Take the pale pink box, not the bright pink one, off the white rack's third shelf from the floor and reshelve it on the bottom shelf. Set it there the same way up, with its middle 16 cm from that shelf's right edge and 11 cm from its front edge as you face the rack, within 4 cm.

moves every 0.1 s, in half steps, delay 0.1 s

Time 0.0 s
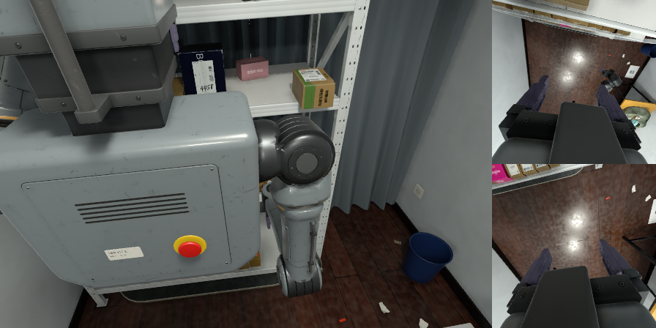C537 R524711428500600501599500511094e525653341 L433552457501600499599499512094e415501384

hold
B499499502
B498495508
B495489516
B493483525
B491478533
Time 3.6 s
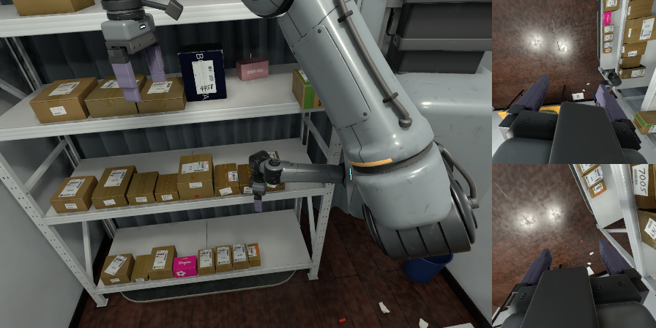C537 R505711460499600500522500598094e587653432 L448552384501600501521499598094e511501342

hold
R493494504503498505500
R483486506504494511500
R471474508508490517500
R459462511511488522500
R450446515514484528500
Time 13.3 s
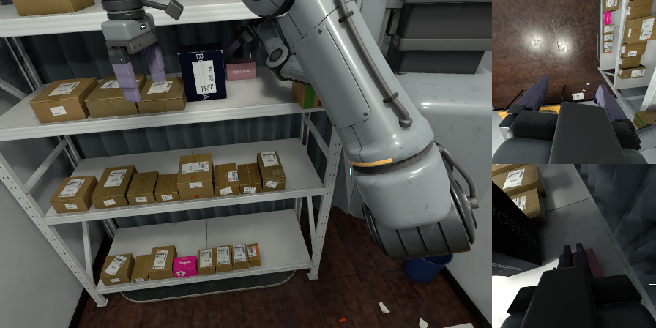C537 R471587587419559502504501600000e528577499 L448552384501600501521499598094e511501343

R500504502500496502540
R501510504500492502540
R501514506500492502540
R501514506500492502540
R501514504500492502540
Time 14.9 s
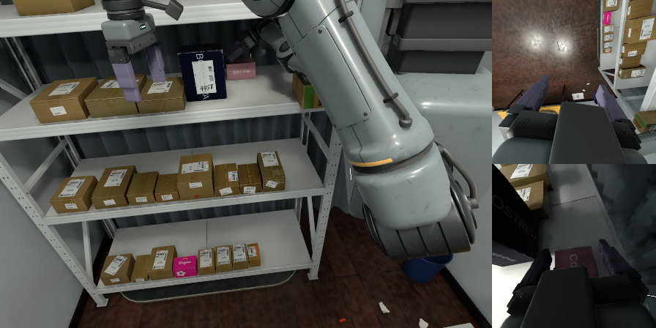C537 R472594588418556493491500600094e535574504 L448552384501600501521499598094e511501343

R497528497500498498500
R498528500
R500530500
R502530498500500498500
R502530500
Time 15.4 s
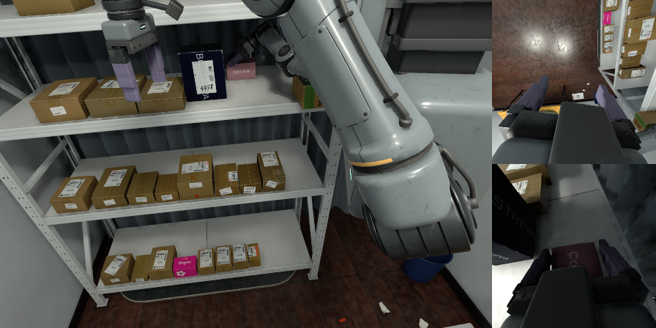C537 R471602587418557491490501600094e535577504 L448552384501600501521499598094e511501343

R500522502
R500516500
hold
R500502500
hold
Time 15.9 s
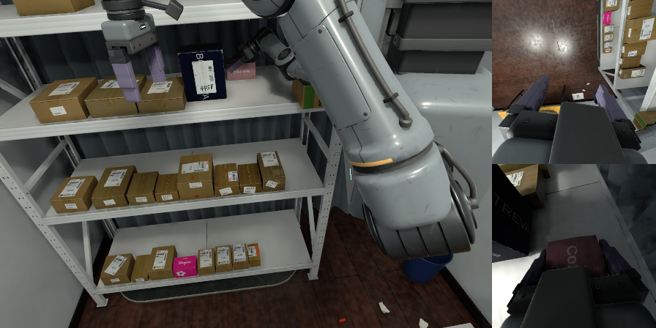C537 R471606587419558492490501600094e536579503 L448552384501600501521499598094e511501343

R500500500500500498460
R500500500500500498460
R500500500500500500460
hold
R500500500500500500490
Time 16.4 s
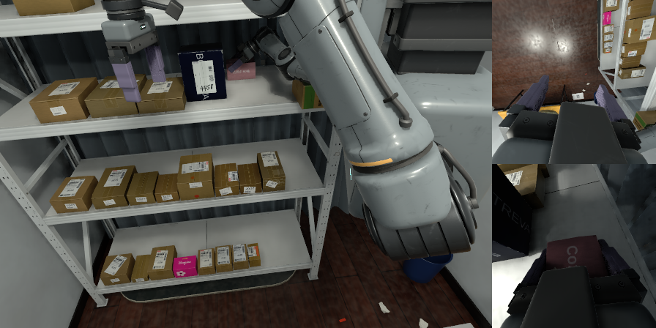C537 R471606587419558491490501600091e536579504 L448552384501600501521499598094e511501343

R500500500500500500490
R500500500500500500490
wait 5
R500486500
R498468502500502500500
R488454509502506500500
R474446514502512500500
R467442517500520500500
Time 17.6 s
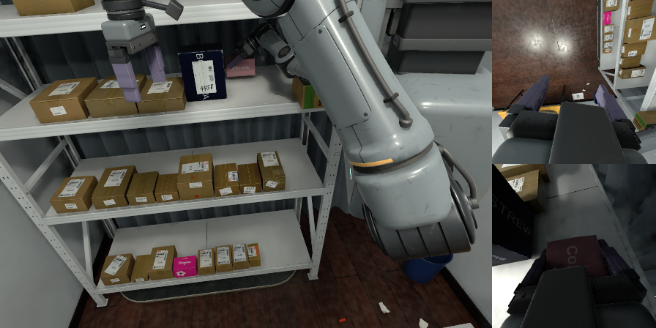C537 R469599588419559494493500600091e535574504 L448552384501600501521499598094e511501343

R467442519500528500500
R475456516500530500500
R487472507500530500500
R505490497500530500500
R521502485500528500500
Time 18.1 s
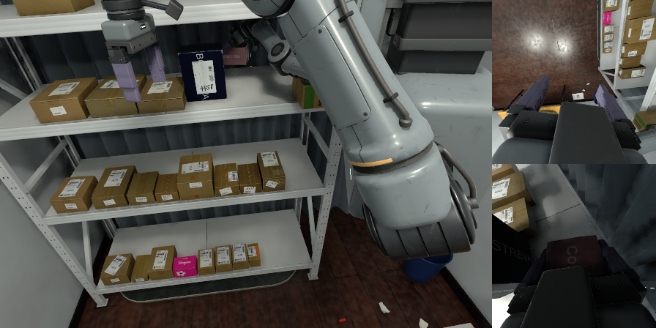C537 R463587592420558516520501598091e525577496 L448552384501600501521499598094e511501343

R538508476500528500500
R550512467500530500500
R556516455500528500500
R558520445500524500500
R554524437500518498500
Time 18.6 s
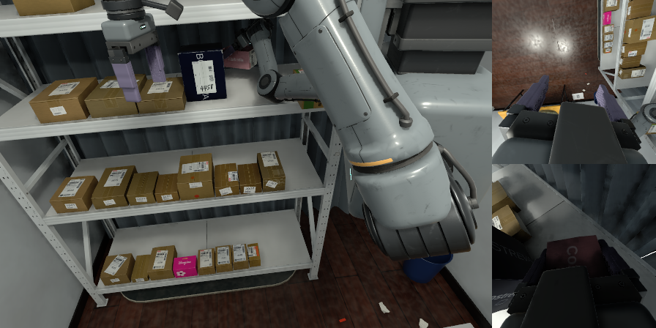C537 R476590583427557537546501589091e519601482 L448552384501600501521499598094e511501343

R545526433500514498500
R536526429498512500500e534578468
R529526426498508500500
R524526423500504498500
R520526422500502498500
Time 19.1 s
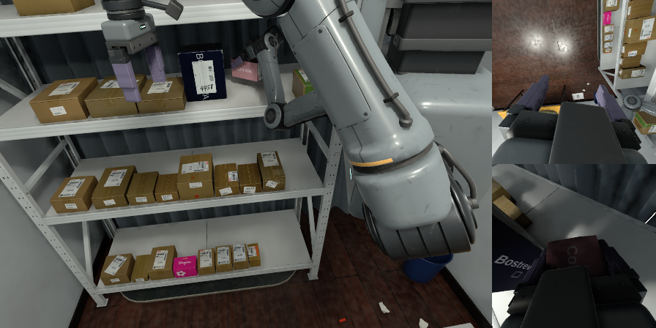C537 R486597563432557546557501582091e528623472 L448552384501600501521499598094e511501343

R513522419
R509520416500496498500
R502516414500492498500
R496510413498490498500
R489504412500488498500
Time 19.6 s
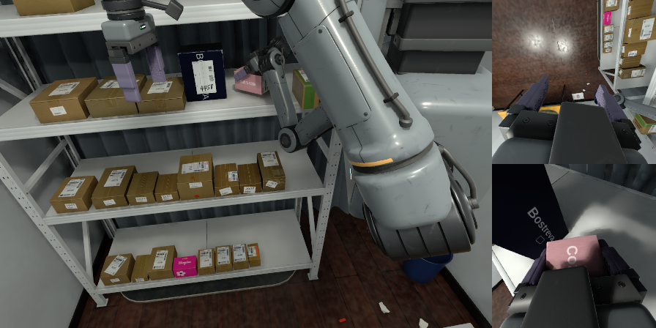C537 R489602540431558545555501584091e540637463 L448552384501600501521499598094e511501343

R483502414500486498500e533526483
R475502413500484500500
R470502416500484500500
R460500417498482498500e509508484
R452500420500480498500
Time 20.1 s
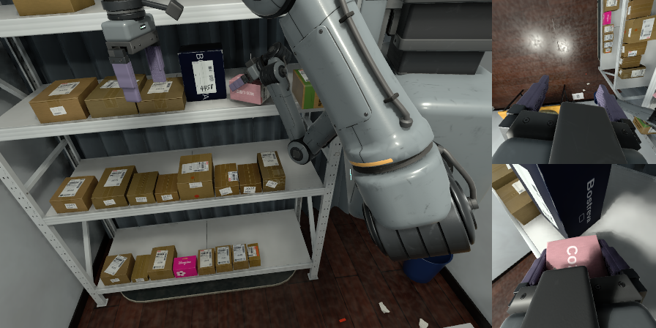C537 R482602516426558535544501590091e546643457 L448552384501600501521499598094e511501343

R443502426500480500500
R438504429500480500500
R430504429500480500500
R425504428500482500500e472494473
R422504425500484500500
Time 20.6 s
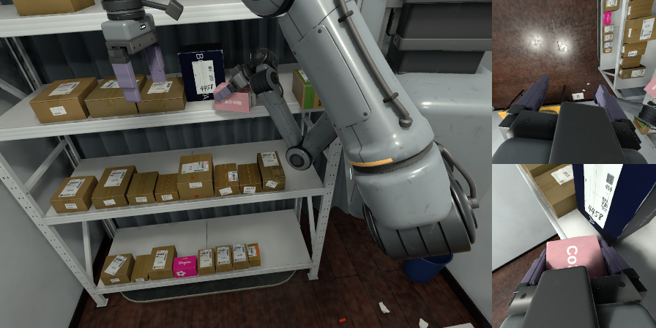C537 R465603496421558521526501596091e540642449 L448552384501600501521499598094e511501343

R420506425500484498500
R422510425500488500500
R427512428500492500500
R441518433
R451518443500498500500
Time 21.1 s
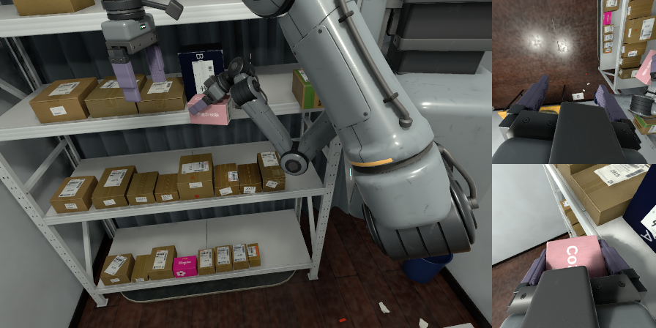C537 R444606475420558513516500599091e534641441 L448552384501600501521499598094e511501343

R466518458
R480512474
R492506490
hold
hold
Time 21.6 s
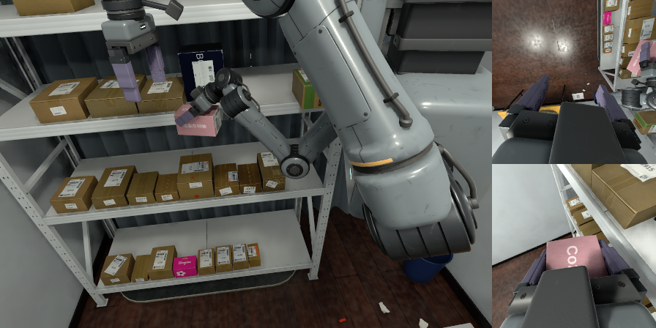C537 R437610467420558512515500599091e534641437 L448552384501600501521499598094e511501343

R500498500
hold
R500502500e499502504 L500504500
R500508502e499508504 L500510500e500510500
R500516500e499516504 L500516500e502516502
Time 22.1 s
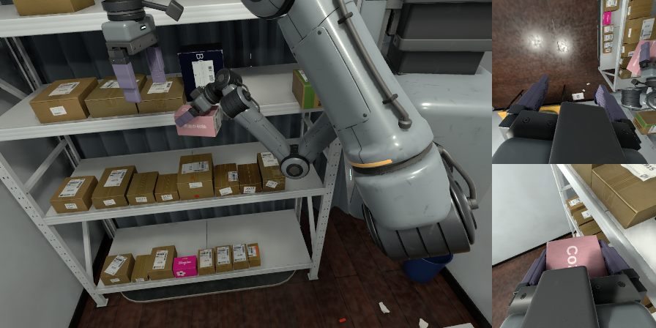C537 R437611467420558512515501599091e534642437 L448553384501600501521499598094e511502342

R500522500e499522504 L500522500e502522502
R500528500e499528504 L500528500e500528502
R500532500e499534504 L500534500e500534502
R500538500e500538502 L500540500e500538500
R500544502e502542498 L500546500e495542495
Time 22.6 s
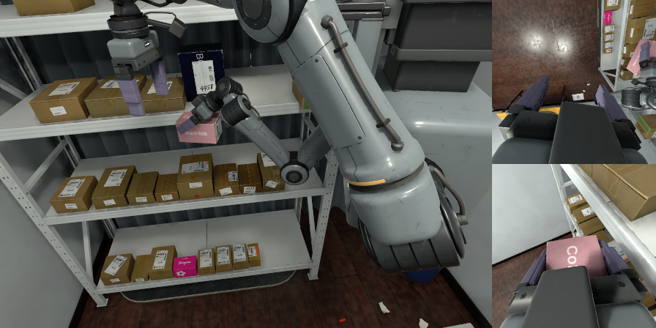C537 R437619467420558512515500599091e534650437 L448562384501600501521499598094e511511342

R500550500e502544489 L500550500e490542492
R500548500e503542493 L500546500e494542493
R502542500e502540500 L500542500e497540497
R500538502e501540504 L500540500e500540498
R500538500e499540506 L500540500e502540502
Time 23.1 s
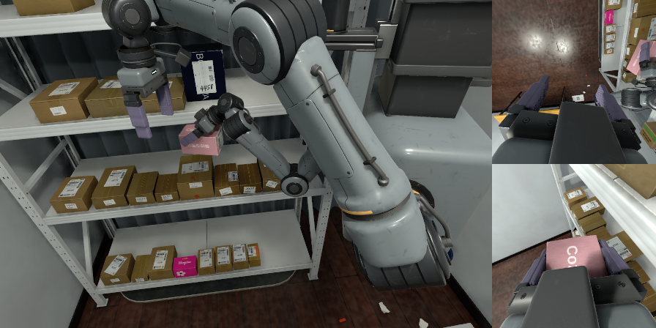C537 R437632467420558512515500599091e535662435 L448574384501600501521499598094e509522341

R500540500e499540506 L500540500e502540502
R500540500e498540502 L500540500e500540500
R500542500e500540500 L500540500e498540498
R500540500e501540504 L500540500e500540500
R500540500e501540504 L500542500e500540500
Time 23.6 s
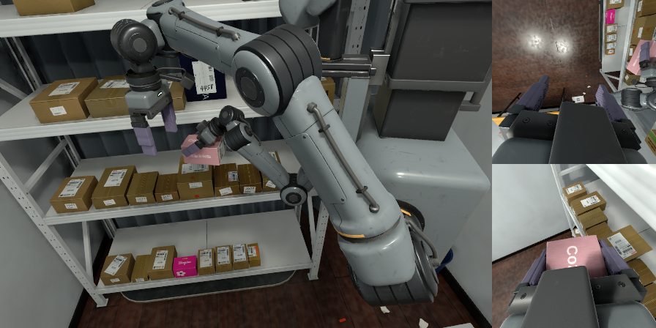C537 R437643467420558512515501599091e535673435 L448586384501600501521499598094e509533341

R500538500e499540504 L500540500e500540502
R500538500e499540504 L500538500e502540502
R500540500e500540502 L500540500e500540498
R500540500e500540502 L500542500e498540498
R500540500e499540504 L500540500e500540500
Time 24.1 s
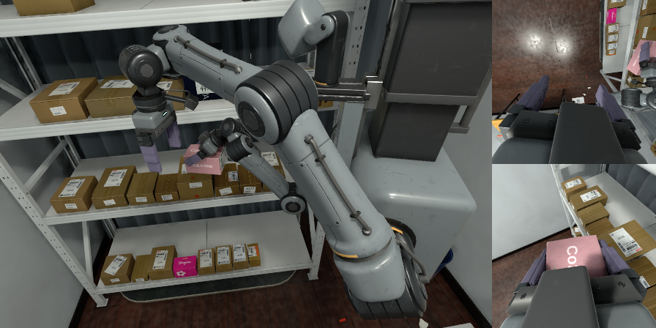C537 R437655467420558512515500599091e535685435 L448597384501600501521499598094e509545341

R500538500e499540506 L500538500e503540503
R500536500e499540506 L500538500e503540503
R500540502e500540500 L500542500e500540498
R500542502e500540500 L500542500e498540498
R500540500e499540504 L500540500e500540502
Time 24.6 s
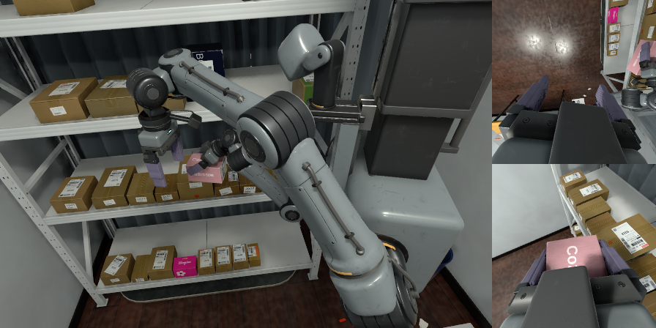C537 R438666467420558512515500599091e535696435 L448608384501600501521499598094e509556341

R500538500e500540508 L500538500e503540503
R500540500e499540504 L500540500e500540500
R500540500e498540502 L500540500e500540500
R500540500e500540502 L500542500e500540500
R500538500e499540506 L500540500e500540502
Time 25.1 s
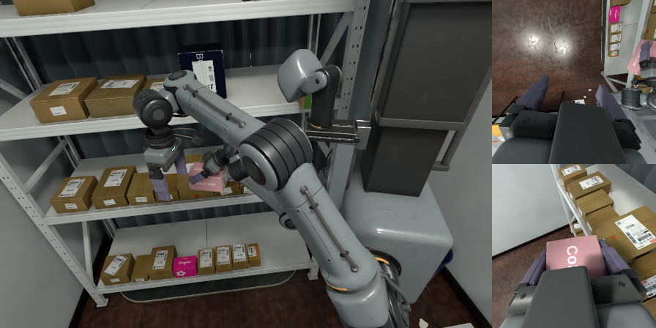C537 R437677467420558512515501599091e535707435 L448619384501600501521499598094e509567341

R500538500e499540504 L500540500e500542502
R500540500e500540502 L500540500e500542502
R500540500e500540502 L500540500e500540500
R500538500e499540504 L500540500e500540500
R500540500e499540504 L500540500e500542500
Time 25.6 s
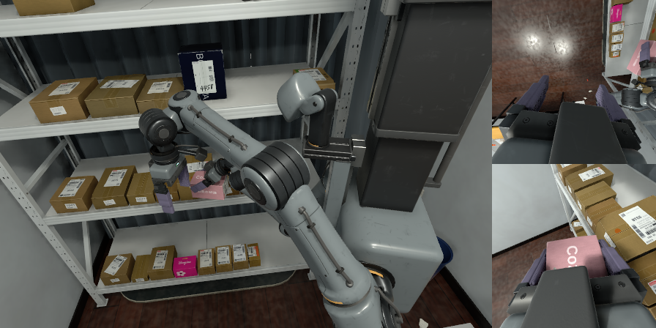C537 R437688467420558512515501599091e535718436 L448631384501600501521499598094e509579341

R500542500e500540502 L500542500e500542500
R500540500e500540502 L500540500e500542502
R500540502e499540504 L500540500e500542502
R500540502e498540502 L500542502e500542500
R500542500e500542500 L500542500e498542498
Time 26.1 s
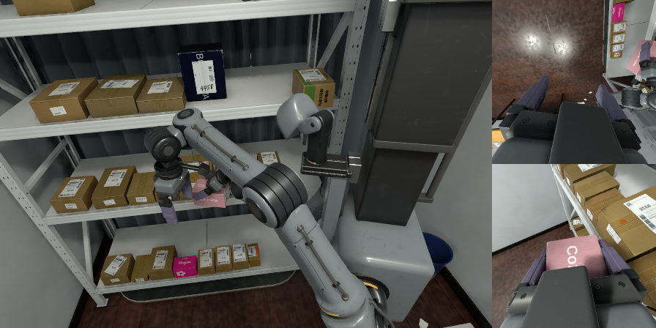C537 R437700467420558512515501599091e534730436 L448642384501600501521499598094e509590341

R500540500e499540506 L500540500e500540502
R500534500e498538511 L500536500e506540507
R500526500e496536519 L498528500e513538512
R500520500e497528515 L498522500e510528508
R500514500e498516502 L500516500
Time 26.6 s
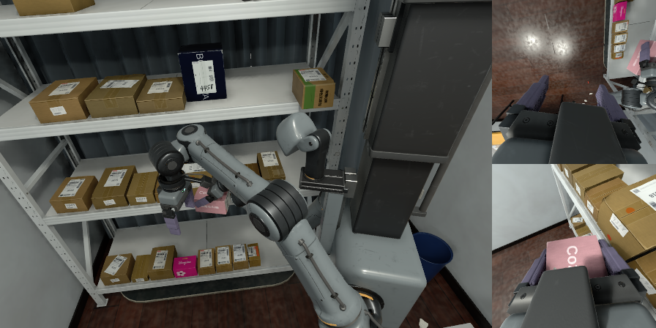C537 R438708467420558512515500599091e534740438 L448651384501600501521499598094e511600343

R500508500 L500508500
hold
hold
hold
R500502500e499504504 L500504500e503506503
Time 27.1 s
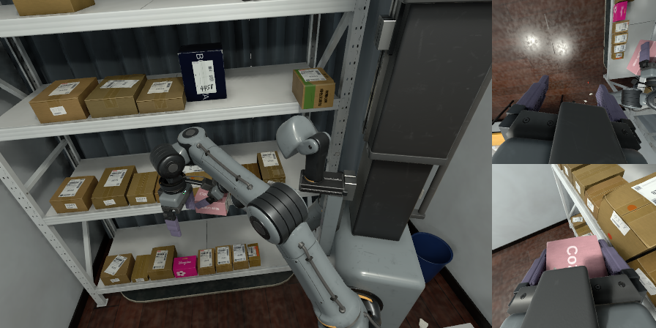C537 R438709467420558512515500599091e534741437 L448652384501600501521499598094e511601342

R500510500e497510505 L500510500e503512503
R500520500e499520504 L500520500e500520502
R500530500e498530502 L500530500e500530500
R500540500e500538500 L500542500e498538498
R500548500e502542491 L500550500e492542491
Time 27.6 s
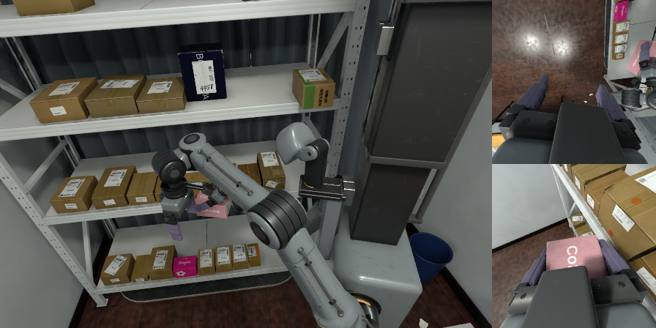C537 R437716467420558512515500599091e534747437 L448659384501600501521499598094e511608342

R500550500e504544489 L500552500e490542490
R500544500e501542496 L500544500e495542497
R500540500e499540504 L500540500e500540500
R500540502e499540504 L500540500e500540500
R500542502e500540502 L500542500e500540500
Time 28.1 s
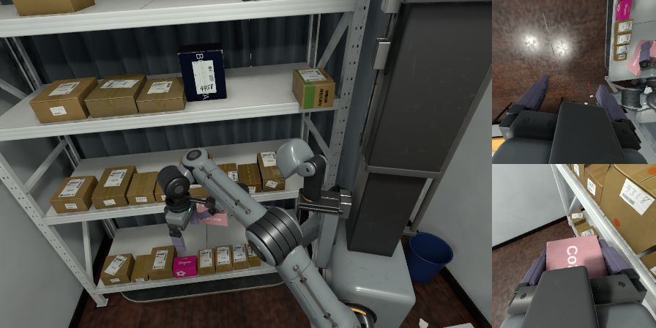C537 R437729467420558512515500599091e535759435 L448671384501600501521499598094e509619341

R500542500e500540502 L500542500e500540498
R500538500e499540506 L500538500e500540502
R500538500e499540504 L500538500e500540502
R500538500e498540502 L500540500e500540500
R500540500e498540502 L500540500e500542500
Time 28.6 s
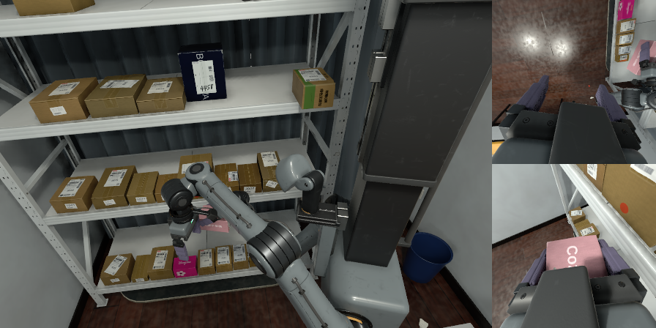C537 R438740467420558512515500599091e535770435 L448682384501600501521499598094e509630341

R500540500e500540502 L500542500e500542500
R500540500e500540502 L500542500e500542500
R500538500e499540506 L500540500e501542504
R500540500e499540504 L500540500e500542502
R500538502e499540504 L500538500e502540502
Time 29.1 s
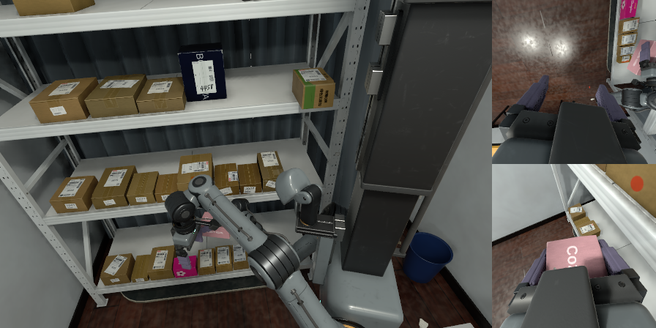C537 R437751467420558512515500599091e535782436 L448694384501600501521499598094e509642341

R500532500e497538513 L498532500e510538508
R500520500e496528519 L498520500e513530512
L500508502
L500502502
hold
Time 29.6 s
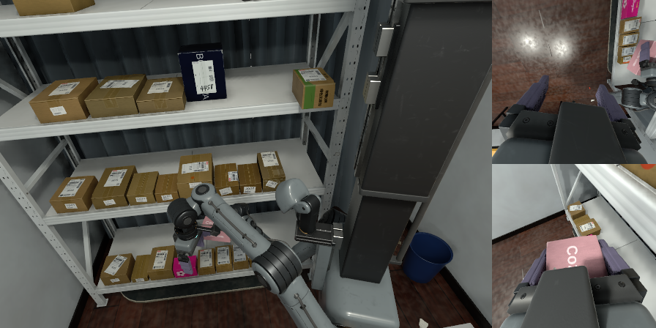C537 R438756467420558512515500599091e534788438 L448698384501600501521499598094e511648343

hold
R500502500
R500502502
R502512510500506500500
R504526518500512500500
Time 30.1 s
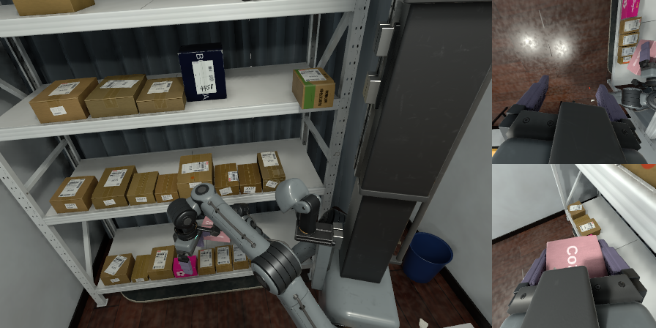C537 R438757468420558514517500599091e535788438 L448699384501600501521499598094e511648342

R510546528500518500500
R516562537500526500500
R527574547500532500500
R535580556500534500500e550524495
R543582558500536500500
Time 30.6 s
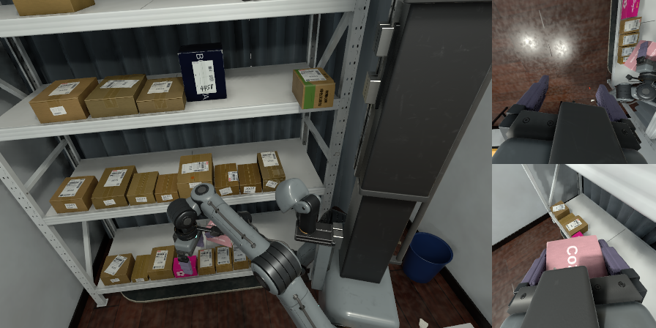C537 R443774479425558533541501591091e546794437 L448699384501600501521499598094e511648342

R546580553500536498500
R553578554500534498500e548516484
R557576557500534500500
R561574554500532500500
R562572552500532500500
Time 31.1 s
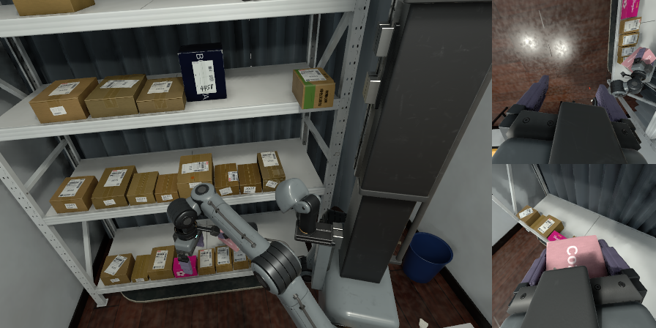C537 R458796494440558555568501573091e560798432 L448699384501600501521499598094e511648342

R566570549498530500500
R567568547498530500500
R571568544500528498500
R573568544500528498500
R576568547500526500500
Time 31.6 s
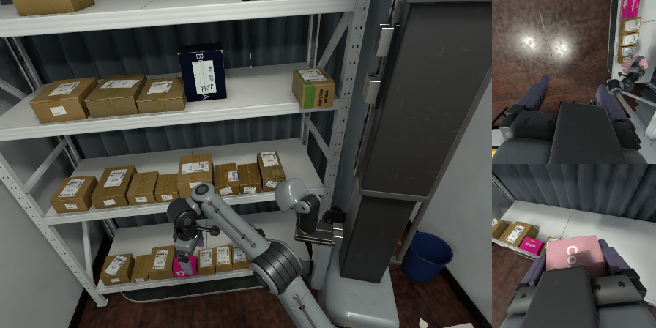C537 R477815507458558569586501552091e571800428 L448699384501600501521499598094e511648342

R576566547500524500500
R577566545500524500500
R574566541500522500500
R570568540500520500500
R568570541500518498500
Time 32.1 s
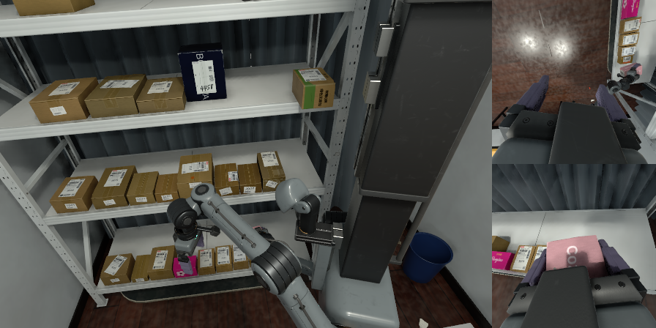C537 R498834519473558577595501532091e581800427 L448699384501600501521499598094e511648342

R566572541498516498500
R564570539498514500500
R562572540500512500500
R560576542500510500500
R556578543500506500500
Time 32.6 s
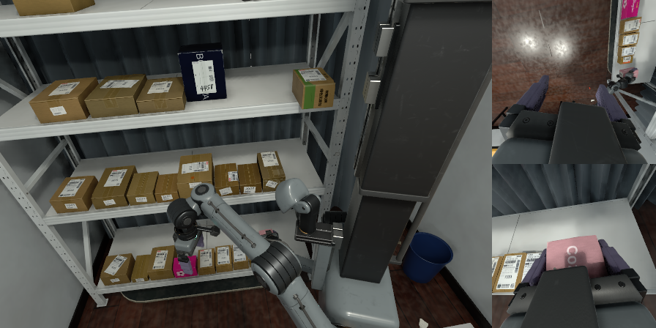C537 R515855531484558580598501519091e585800430 L448699384501600501521499598094e511648342

R554578542498504500500
R552578540
R547576539
R544572535
R541568530
